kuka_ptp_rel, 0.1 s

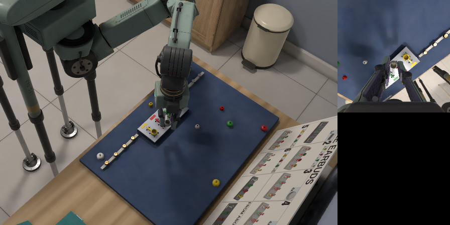R joints -62 115 64 111 -124 -102 -12, 607 -16 86, 0 0 -100, -73 -69 0, 18. Torso joints 603. Base. Camera 932 -541 1006, -30 49 -82, 78 62 8

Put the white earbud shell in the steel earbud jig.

PTP_REL {A1 -1.77, A2 0.14, A3 0.02, A4 0.44, A5 -0.34, A6 0.44, A7 -2.59}
GRIP(14.3)
